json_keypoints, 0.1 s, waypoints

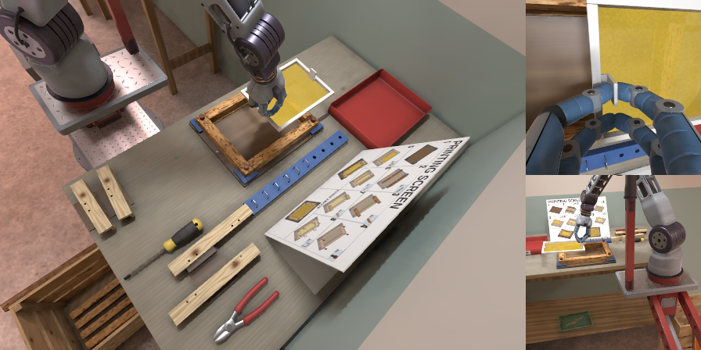R 709 364 924, -2 27 -96, -1 96 27, 0, tips 19 -6 145, 18 7 146, -18 6 145, -18 -3 145. Base. Camera 1036 -15 1505, -27 35 -90, 65 75 10
{"arm": {"points": [711.8, 331.1, 1039.5, 709.0, 354.1, 921.3, 708.8, 373.4, 926.8], "thumb": [18.7, -6.0, 144.8], "index": [18.4, 6.6, 146.5], "middle": [-18.4, 5.8, 145.2], "ring": [-18.4, -3.2, 145.3]}, "base": [0.0, 0.0, 0.000]}

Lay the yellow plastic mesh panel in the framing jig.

{"arm": {"points": [712.1, 291.5, 1038.9, 710.3, 308.4, 919.7, 710.4, 328.1, 924.2], "thumb": [18.6, 23.0, 125.7], "index": [18.4, -37.1, 109.8], "middle": [-18.4, -36.0, 111.4], "ring": [-18.4, 38.5, 109.3]}, "base": [-0.1, 0.0, 0.000]}
